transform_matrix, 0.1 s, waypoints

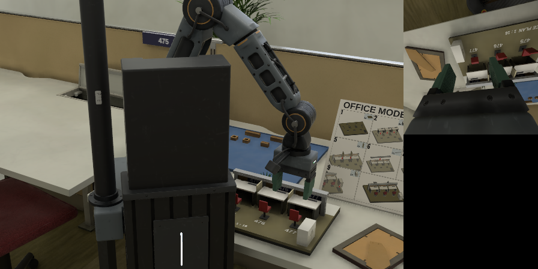R -132 -293 164, 0 2 -100, 65 76 2, 70. Base. Camera -1267 136 812, 91 -16 -39, -17 -99 0
matrix: -0.761 0.649 0.003 -0.132 0.649 0.761 0.018 -0.293 0.009 0.016 -1.000 0.164; gripper: 0.070
base: 0.000 0.000 0.000

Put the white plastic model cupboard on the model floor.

matrix: -0.761 0.649 0.001 -0.126 0.649 0.760 0.027 -0.279 0.016 0.021 -1.000 0.177
